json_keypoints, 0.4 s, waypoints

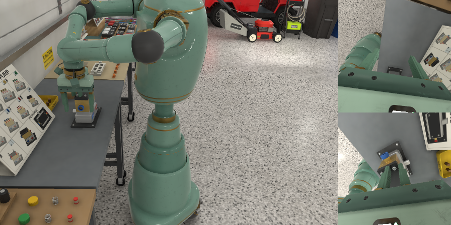R 419 65 1005, 0 0 -100, 90 -44 -1, 21. L 398 328 1070, 0 0 -100, 98 -21 0, 77. Base. Camera 331 1276 1567, -24 -84 -49, -97 25 4
{"right": {"points": [419.7, 64.4, 1125.3, 400.9, 74.0, 1005.4, 437.6, 55.9, 1005.2]}, "left": {"points": [398.1, 328.2, 1189.7, 445.8, 318.2, 1069.8, 351.0, 338.2, 1069.6]}, "base": [0.0, 0.0, 0.000]}

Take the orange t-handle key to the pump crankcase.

{"right": {"points": [420.0, 57.2, 1145.1, 401.3, 67.1, 1025.2, 437.6, 48.2, 1025.0]}, "left": {"points": [398.0, 328.3, 1189.7, 445.8, 318.2, 1069.9, 351.0, 338.3, 1069.5]}, "base": [0.0, -0.1, 0.000]}
